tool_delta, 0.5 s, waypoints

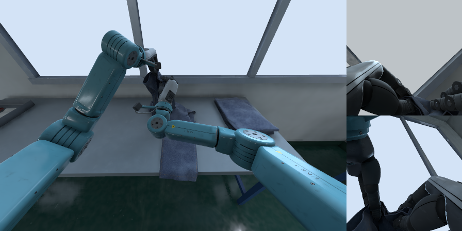R -42 208 485, -30 2 95, 72 -66 23, 0, tips 14 40 125, 21 51 126, 5 51 126. L -78 179 514, 14 86 48, -12 50 -86, 0, tips 17 -40 125, 22 -53 126, 6 -47 126. Base. Head 0 40. Camera 556, 0 64 77, 100 0 0

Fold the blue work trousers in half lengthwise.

R500509502526513472500t504532484i498479490m500490494 L500500500t502468485i497522489m499510494 B500500500
